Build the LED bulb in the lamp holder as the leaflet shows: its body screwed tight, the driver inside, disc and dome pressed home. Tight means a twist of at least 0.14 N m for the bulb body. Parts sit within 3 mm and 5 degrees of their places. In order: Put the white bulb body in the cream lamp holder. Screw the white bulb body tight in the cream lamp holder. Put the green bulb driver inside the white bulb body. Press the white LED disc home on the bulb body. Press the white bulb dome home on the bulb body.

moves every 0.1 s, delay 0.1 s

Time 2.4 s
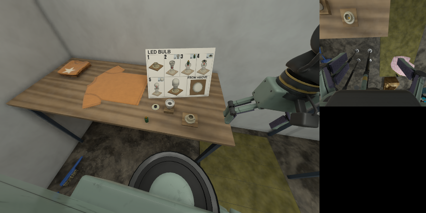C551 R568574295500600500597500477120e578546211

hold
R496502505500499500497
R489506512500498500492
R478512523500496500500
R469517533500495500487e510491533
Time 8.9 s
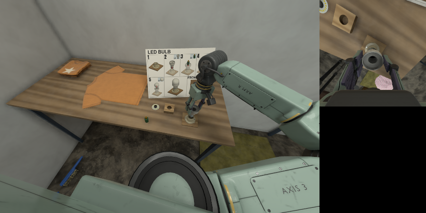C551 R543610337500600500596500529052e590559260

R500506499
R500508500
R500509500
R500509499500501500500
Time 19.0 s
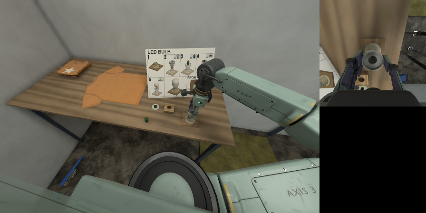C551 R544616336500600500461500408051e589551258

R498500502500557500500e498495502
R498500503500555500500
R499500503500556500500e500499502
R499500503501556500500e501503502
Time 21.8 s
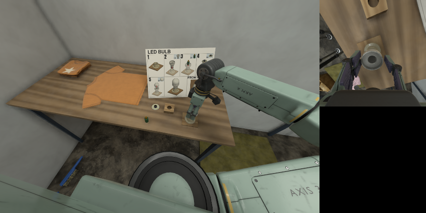C551 R543616336500600500539500592062e588549258

R500500500500446500500
R500500500500444500500e506521503
R500500500500443500500
R500501500500444500500
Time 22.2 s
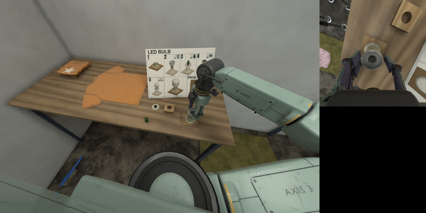C551 R543616336499600500463500593062e590557259

R501501499500444500500
R500500499500444500500
R500500499500443500500
R500500500501444500500
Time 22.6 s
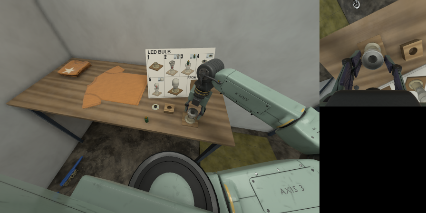C551 R543617336500600500408500538062e591563260

R500500501500444500500
R500500501500444500500e501517506
R500500500500444500500
R500500500500443500500e500499500
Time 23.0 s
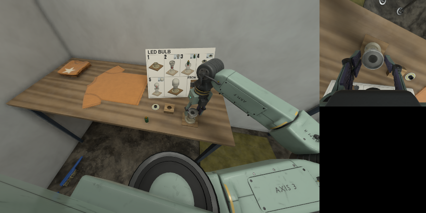C551 R543617336500600500408500460062e592570261

R500500500500445500500e499490499
R500500500500444500500
R500501500500444500500
R500500500500444500500e500497499
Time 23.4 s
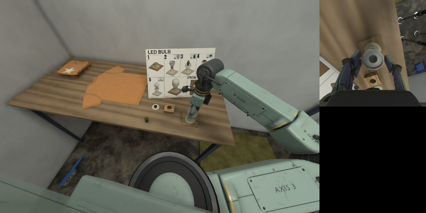C551 R543617336500600500464500407062e592569261

R500500500500443500500
R501499499500444500500
R500500500500443500500e500503501
R500500501500445500500e499490499
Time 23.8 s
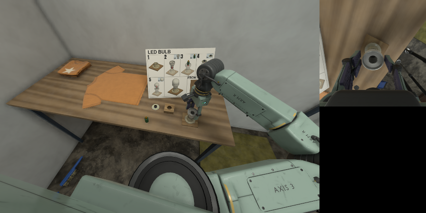C551 R543617336500600500542500409062e592569261

R500500500500445500500
R500500500500444500500
R500500500500443500500e501506500
R500500500500444500500e499492499
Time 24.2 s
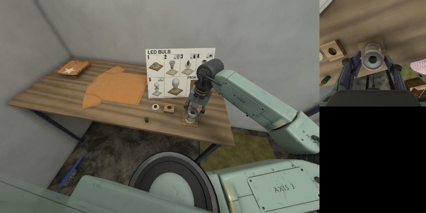C551 R543617336500600500595500467062e592569261

R500499500500445500500
R500500500500448500500
R500501500500465500500
hold
